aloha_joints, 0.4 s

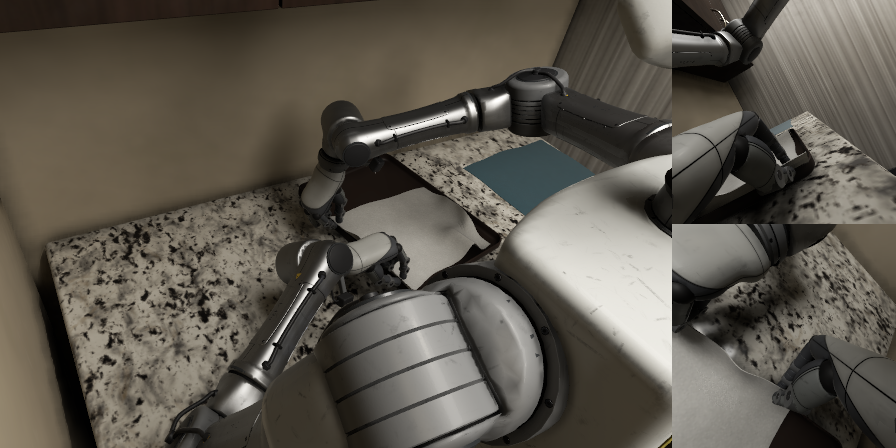R joints 71 34 -84 91 80 -66 -29, 631 -85 40, 10 -48 -87, -14 86 -49, 0, tips 17 41 135, 18 58 136, 7 47 81, -11 44 71. L joints 21 20 -46 110 75 -48 -35, 441 -120 34, -13 -57 -81, -12 82 -56, 0, tips 17 -42 133, 18 -59 134, 7 -47 74, -11 -45 66. Torso joints 879. Camera -47 414 766, 61 -45 -66, -51 -85 11
[0.367, 0.356, -0.803, 1.916, 1.316, -0.829, -0.614, 0.00, 0.017, -0.042, 0.133, 0.018, -0.059, 0.134, 0.007, -0.047, 0.074, -0.011, -0.045, 0.066, 1.244, 0.597, -1.466, 1.583, 1.393, -1.160, -0.500, 0.00, 0.017, 0.041, 0.135, 0.018, 0.058, 0.136, 0.007, 0.047, 0.081, -0.011, 0.044, 0.071, 0.879]

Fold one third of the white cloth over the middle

[0.401, 0.352, -0.817, 1.966, 1.194, -0.910, -0.444, 0.00, 0.017, -0.047, 0.132, 0.018, -0.054, 0.132, 0.007, -0.047, 0.071, -0.011, -0.045, 0.064, 1.236, 0.633, -1.428, 1.607, 1.434, -1.137, -0.533, 0.00, 0.018, 0.056, 0.131, 0.019, 0.045, 0.132, 0.007, 0.047, 0.079, -0.011, 0.044, 0.069, 0.879]
